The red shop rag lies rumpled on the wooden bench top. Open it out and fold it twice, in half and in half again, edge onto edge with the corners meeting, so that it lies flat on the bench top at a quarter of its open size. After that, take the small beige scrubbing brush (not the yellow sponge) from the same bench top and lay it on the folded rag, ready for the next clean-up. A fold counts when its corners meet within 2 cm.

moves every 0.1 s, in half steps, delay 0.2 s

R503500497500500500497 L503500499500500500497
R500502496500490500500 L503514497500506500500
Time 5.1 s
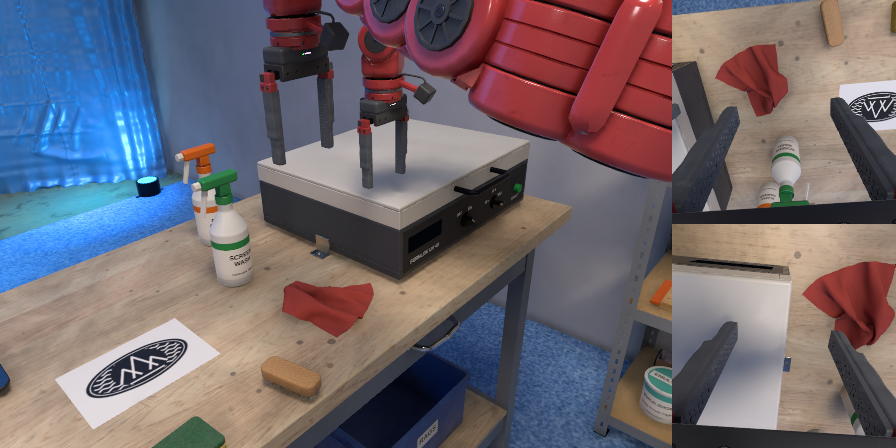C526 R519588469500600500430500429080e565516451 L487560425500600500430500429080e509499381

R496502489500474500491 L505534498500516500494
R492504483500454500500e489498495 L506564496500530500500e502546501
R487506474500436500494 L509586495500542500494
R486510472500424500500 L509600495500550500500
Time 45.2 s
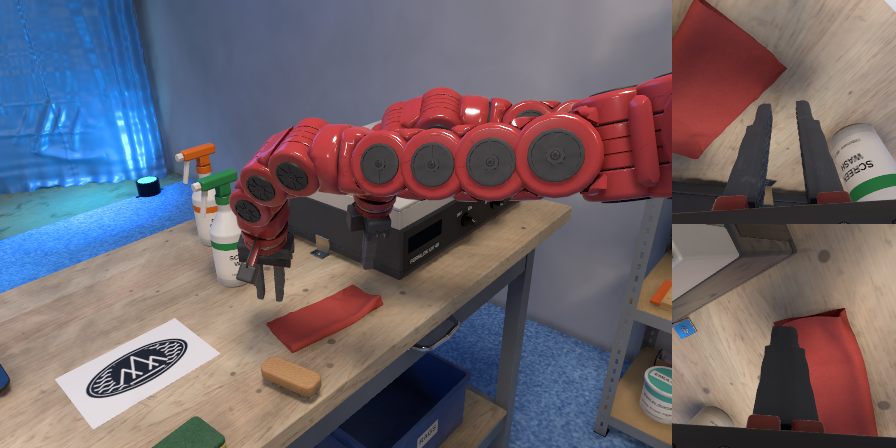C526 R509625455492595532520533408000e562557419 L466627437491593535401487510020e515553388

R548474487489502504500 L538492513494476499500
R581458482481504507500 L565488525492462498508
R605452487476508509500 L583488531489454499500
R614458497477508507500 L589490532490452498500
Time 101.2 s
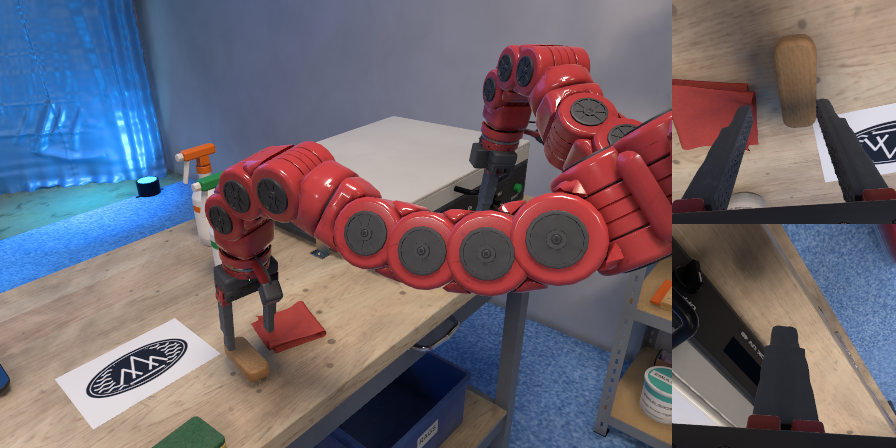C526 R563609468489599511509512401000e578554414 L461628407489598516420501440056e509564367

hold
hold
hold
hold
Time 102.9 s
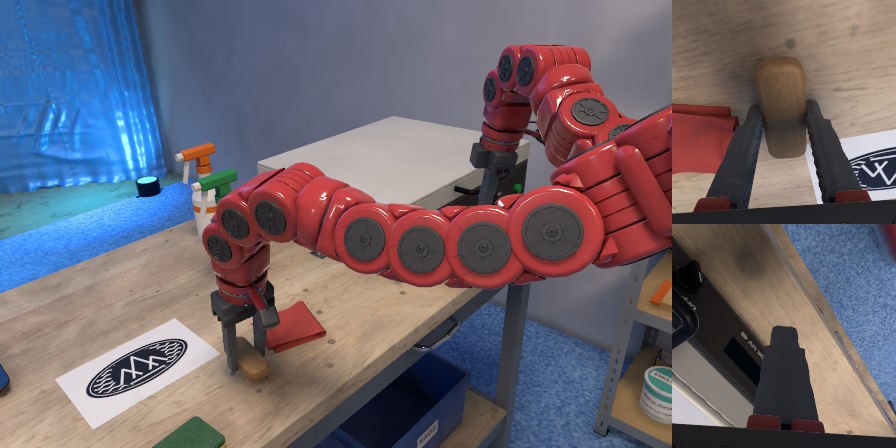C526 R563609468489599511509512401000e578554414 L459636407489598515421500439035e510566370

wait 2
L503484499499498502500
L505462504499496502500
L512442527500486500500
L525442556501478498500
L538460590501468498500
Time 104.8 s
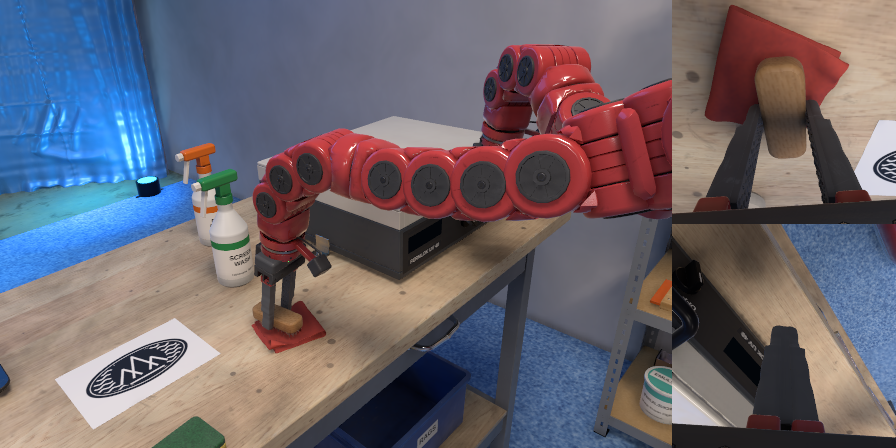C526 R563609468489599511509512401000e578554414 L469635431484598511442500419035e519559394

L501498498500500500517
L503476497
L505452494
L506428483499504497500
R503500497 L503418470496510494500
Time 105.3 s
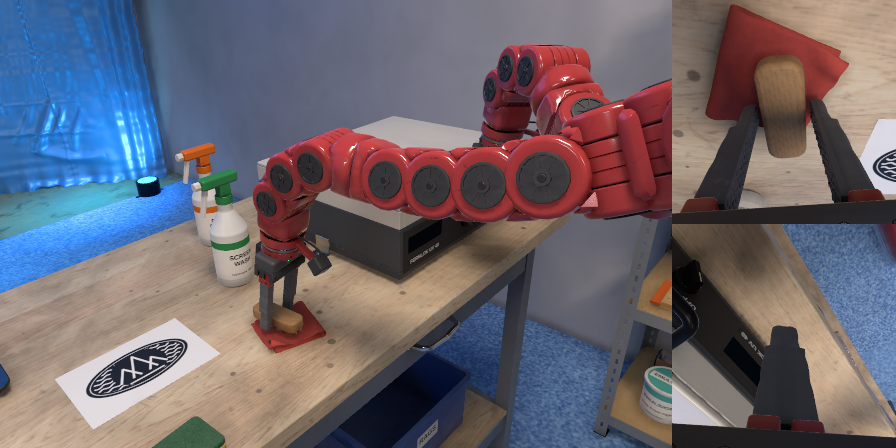C526 R563609468489599511509512401000e578554414 L469633431484598511442500419052e519559392

L495414449492520490500
L490420431487530485500e467424491
L487432428485532484500e470416504
L492448441489526486500e477424512
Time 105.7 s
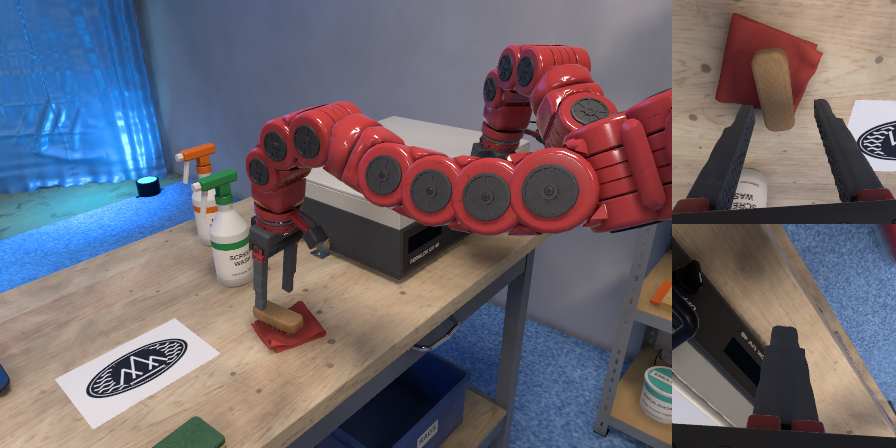C526 R563609468489599511509512401000e578554414 L469618425488599509436499424052e515553387

L500470462492516490500e486450511
hold
L503496493
hold
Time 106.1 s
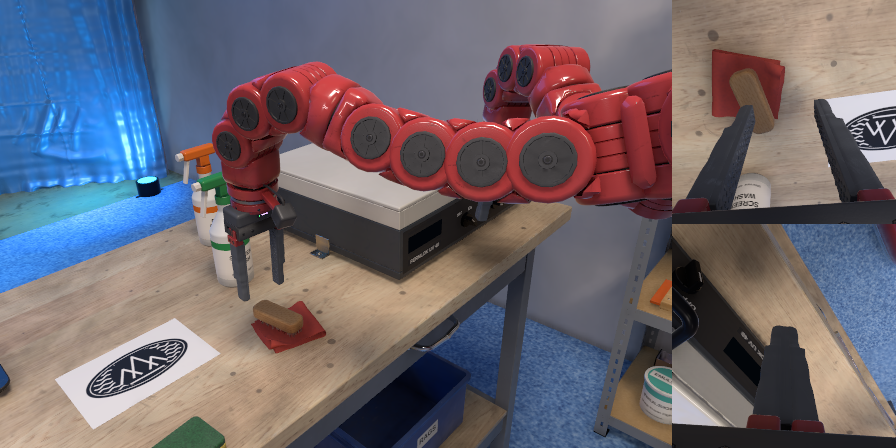C526 R563609468489599511509512401000e578554413 L467610416496600504425500434052e512543387

hold
R503500499500500500530
hold
hold
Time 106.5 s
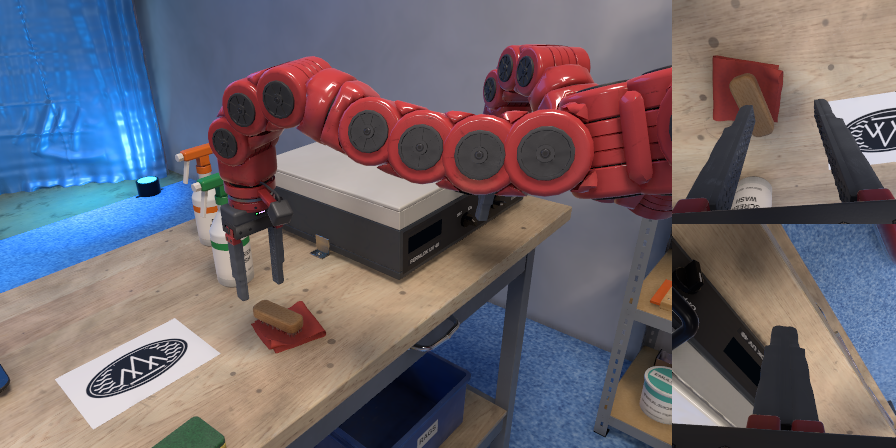C526 R563609468489599511509512401000e578554414 L467609415497600504425500434052e512543388

R501502498
hold
hold
hold
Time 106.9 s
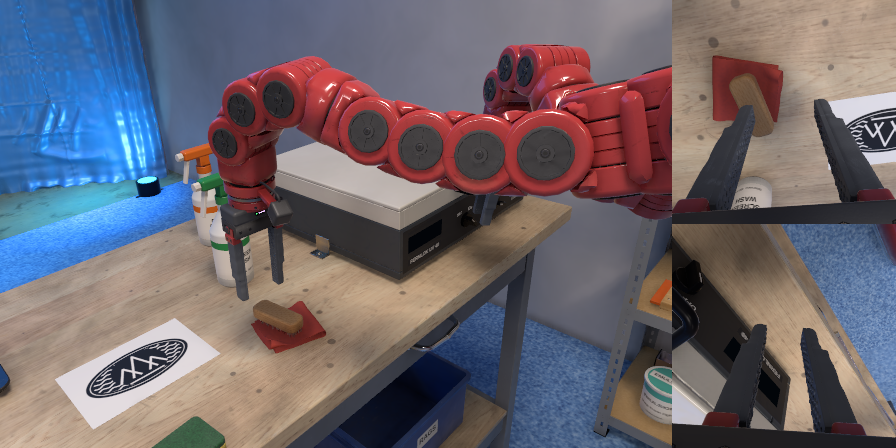C526 R563609468489599511509512401030e578554414 L467609415497600504425500434052e512543388

hold
hold
hold
R503502499
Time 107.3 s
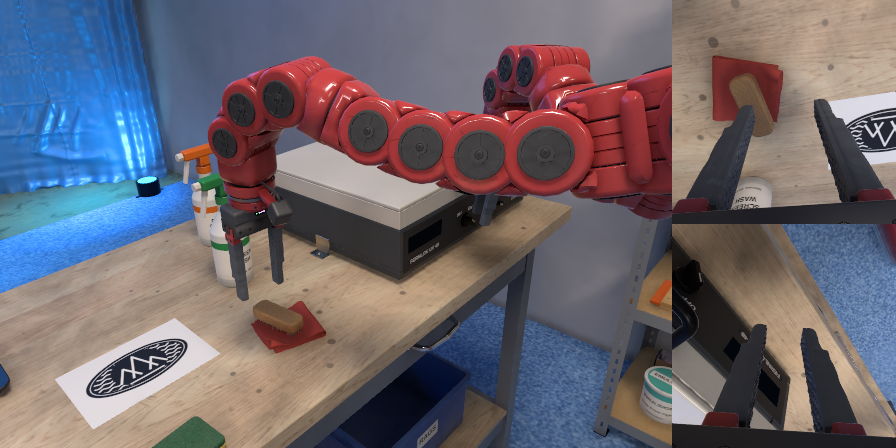C526 R563609468489599511509512401030e578554414 L467609415497600504425500434052e512543388

hold
hold
R503500499
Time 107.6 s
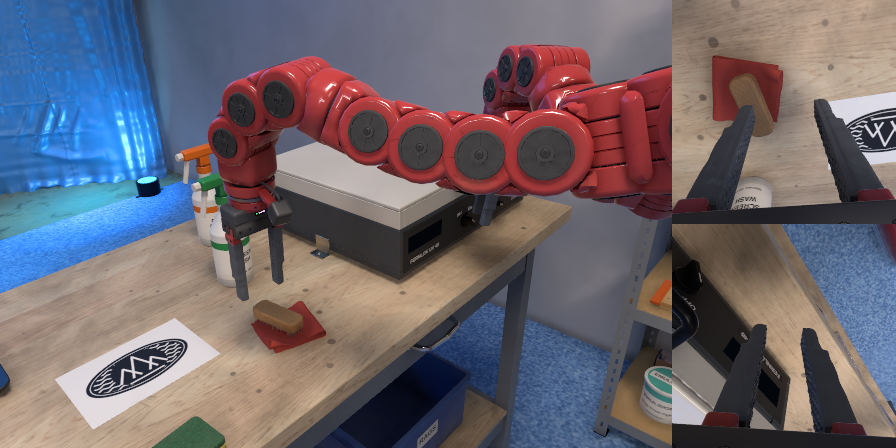C526 R563609468489599511509512401030e578554414 L467609415497600504425500434052e512543388

hold
hold
hold
hold
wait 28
done
